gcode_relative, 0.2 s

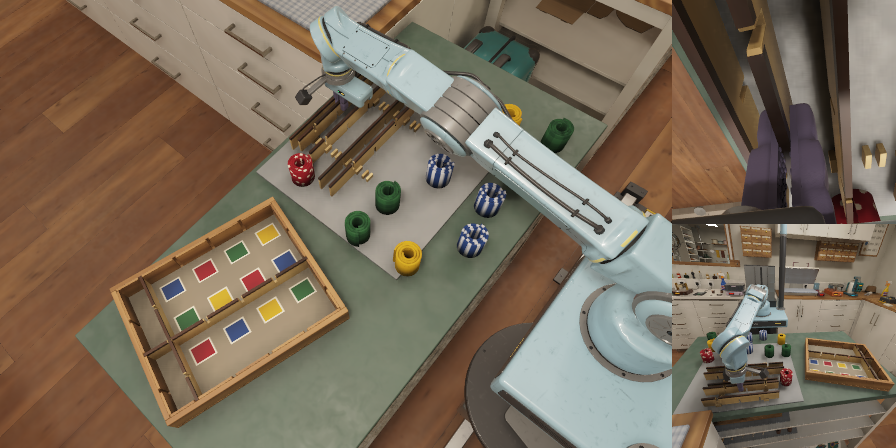R 777 -72 58, 0 0 -100, -100 0 0, 4. Base. Camera 259 443 910, 34 -29 -89, -75 -66 -7

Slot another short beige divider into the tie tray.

G91 G1 X-1.0 Y3.4 Z31.1 A0.0 B0.0 C0.3 S0.0
